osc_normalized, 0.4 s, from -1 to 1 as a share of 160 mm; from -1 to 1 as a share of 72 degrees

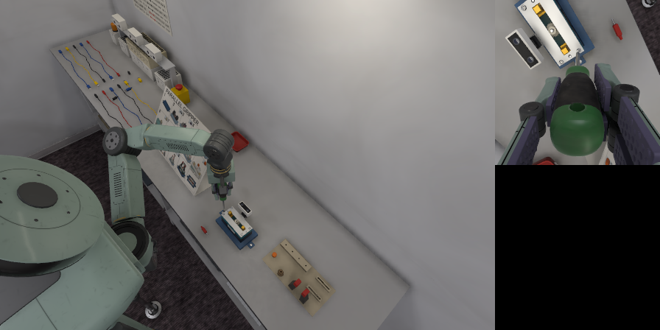R 560 -34 249, 0 0 -100, -78 63 0, 30. Base. Camera 232 -424 1094, 45 39 -81, 68 -73 3

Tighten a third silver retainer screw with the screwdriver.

[-0.042, -0.356, 0.019, 0.001, 0.002, 0.134, 0.99, 0.000, 0.000, 0.000]
